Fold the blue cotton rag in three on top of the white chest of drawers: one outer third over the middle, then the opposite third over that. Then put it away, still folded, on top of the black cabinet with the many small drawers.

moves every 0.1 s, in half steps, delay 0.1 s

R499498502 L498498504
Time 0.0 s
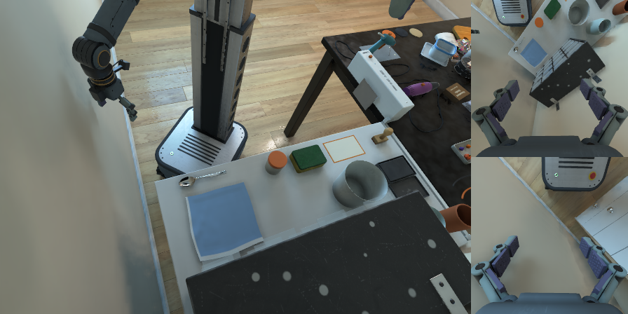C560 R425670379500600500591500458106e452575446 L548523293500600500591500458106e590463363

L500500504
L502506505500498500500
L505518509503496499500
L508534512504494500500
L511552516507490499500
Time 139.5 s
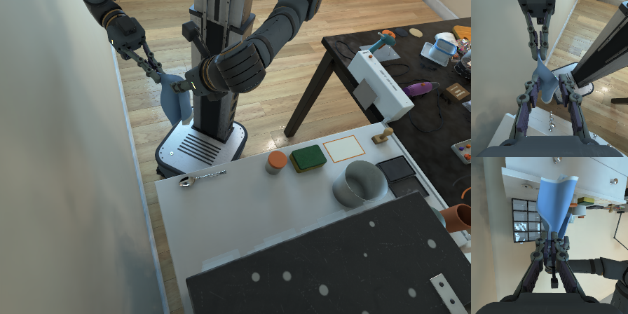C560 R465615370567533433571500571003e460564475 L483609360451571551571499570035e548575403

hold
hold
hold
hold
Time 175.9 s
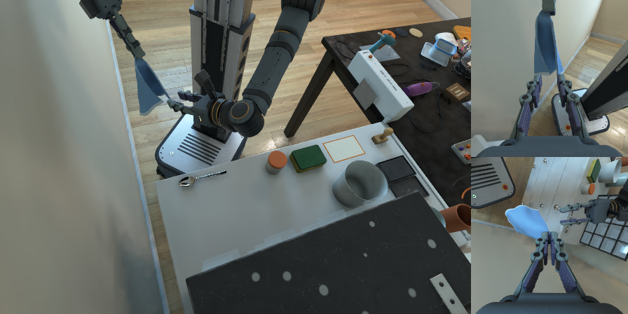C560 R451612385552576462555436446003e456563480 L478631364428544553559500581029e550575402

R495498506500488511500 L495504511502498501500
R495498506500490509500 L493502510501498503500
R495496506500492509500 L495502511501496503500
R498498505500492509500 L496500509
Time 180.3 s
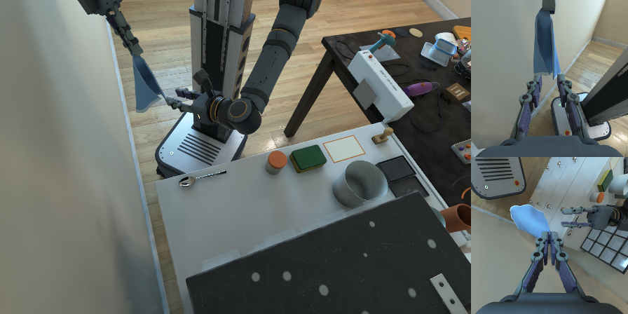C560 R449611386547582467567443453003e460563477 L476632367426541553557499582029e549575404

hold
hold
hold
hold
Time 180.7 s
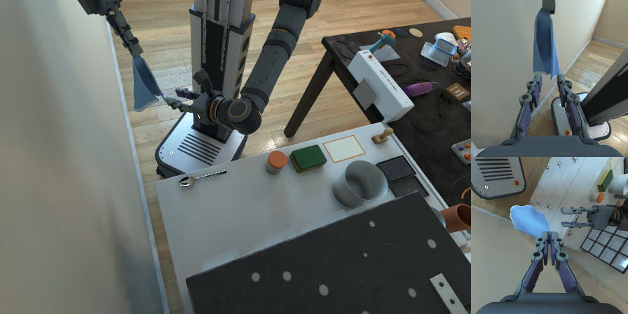C560 R449611386547582467567443453003e460563477 L476632367426541553557499582029e549575404

hold
hold
hold
hold
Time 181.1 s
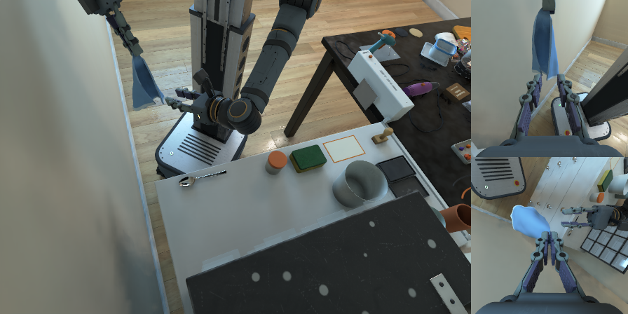C560 R449611386547582467567443453003e460563477 L476632367426541553557499582029e549575404

hold
hold
hold
hold
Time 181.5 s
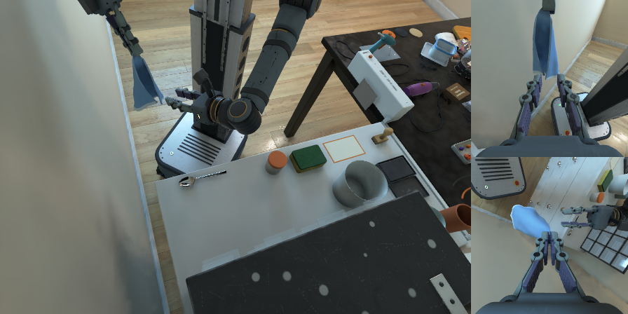C560 R449611386547582467567443453003e460563477 L476632367426541553557499582029e549575404

hold
hold
hold
hold
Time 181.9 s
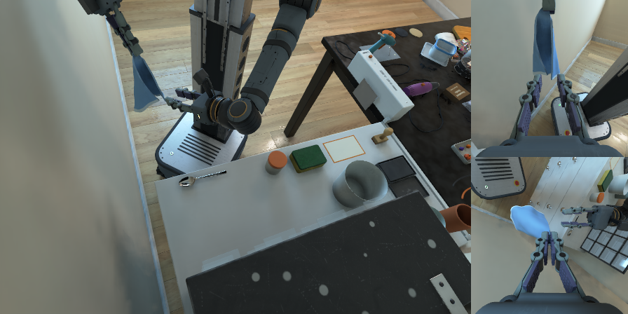C560 R449611386547582467567443453003e460563477 L476632367426541553557499582029e549575404

hold
hold
hold
hold
hold
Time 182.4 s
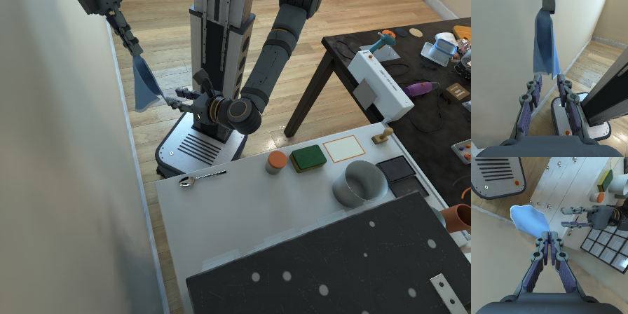C560 R449611386547582467567443453003e460563477 L476632367426541553557499582029e549575404

hold
hold
hold
hold
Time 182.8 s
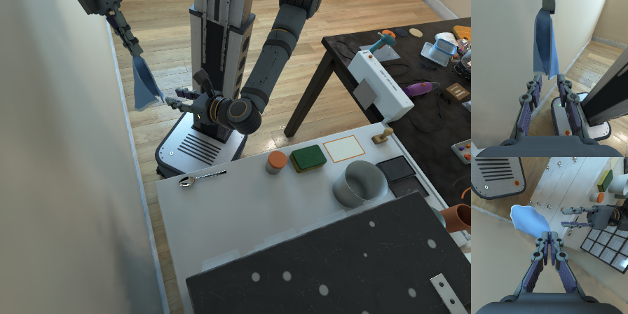C560 R449611386547582467567443453003e460563477 L476632367426541553557499582029e549575404

hold
hold
hold
hold
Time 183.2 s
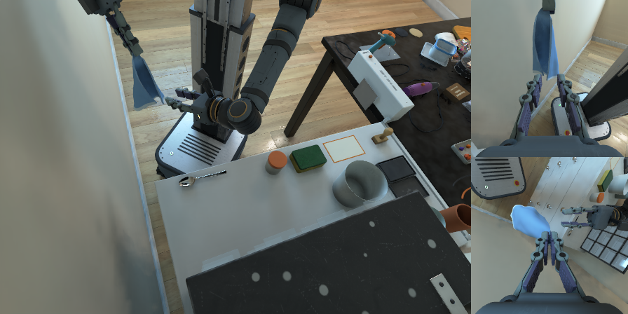C560 R449611386547582467567443453003e460563477 L476632367426541553557499582029e549575404

hold
L496498505498500499500
L490498508498502499500
L483496514496502498500
L481496518497504497500
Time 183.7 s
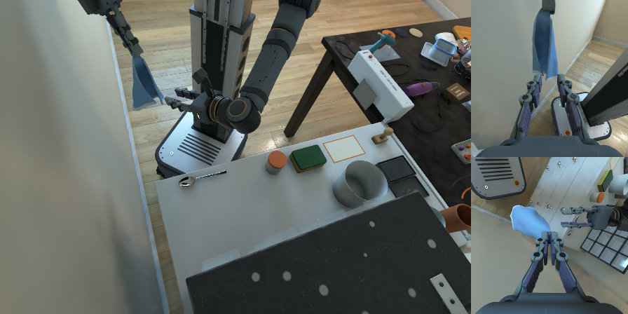C560 R449611386547582467567443453003e460563477 L475632367426542553558500582029e548575405

L478496519497504497500
L478496519497504497500
L478496519497504497500
L478496521497504497500
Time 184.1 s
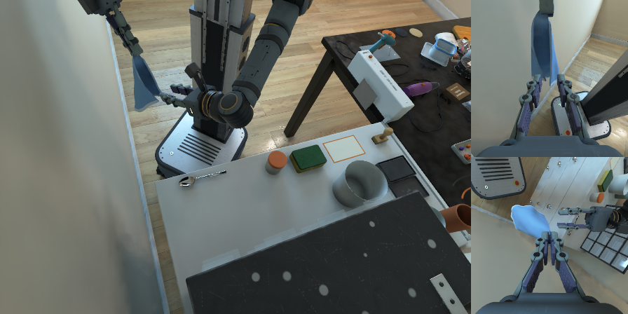C560 R449611387547582467567443453003e460563477 L472632370428544554560500580029e544575408

L478498521497504497500
L476498520497502497500
L477502518
L477502518
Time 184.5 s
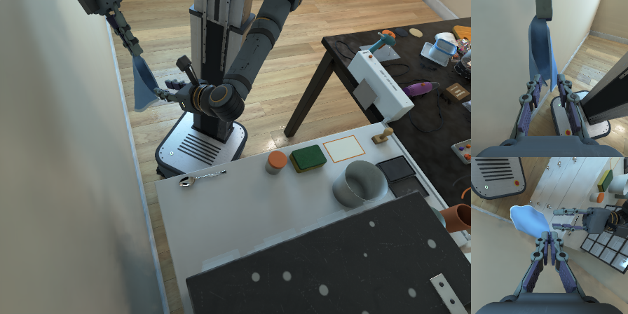C560 R449611387547582467567443453003e461563477 L468631374430547554561500579029e540575411

L481506518
L482508516
L485512515
L483512514
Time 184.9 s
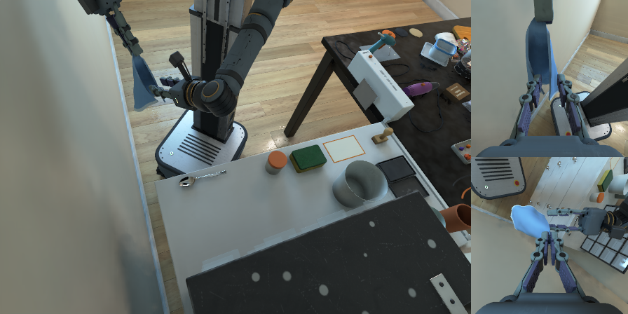C560 R449611387547582467567443453003e461563477 L464632377430547554561500579029e536574414

L485510513
L487508510
L492506507
hold
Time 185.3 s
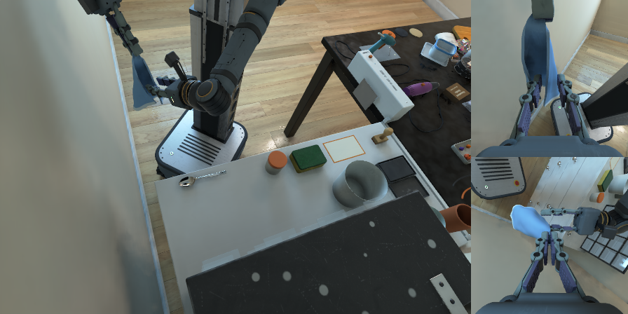C560 R449611387547582467567443453003e461563477 L461635379430547554561500579029e533574415

hold
hold
hold
hold
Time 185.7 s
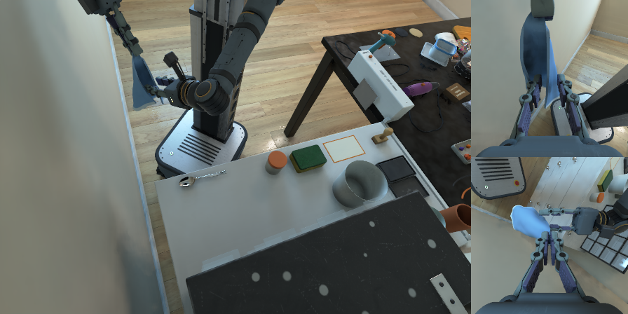C560 R449611387547582467567443453003e460563477 L460635379430547554561500579029e532574415

hold
L503498499
hold
hold
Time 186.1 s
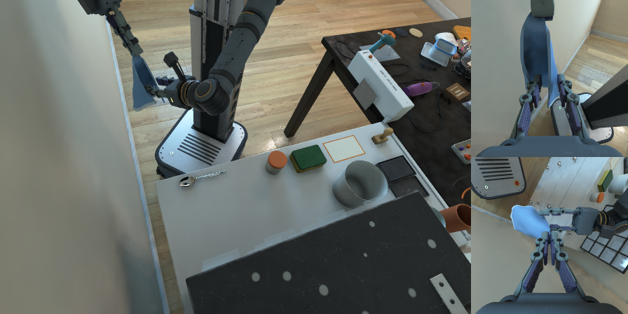C560 R449611387547582467567443453003e460563477 L460635379430547554561500579029e532574415

hold
L500502500500502500485
L503506499500502500477
hold
hold
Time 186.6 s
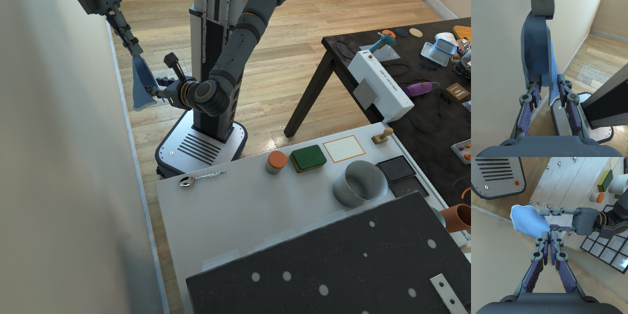C560 R449611387547582467567443453003e460563477 L460635379431547555562500579029e532574414

hold
hold
hold
hold
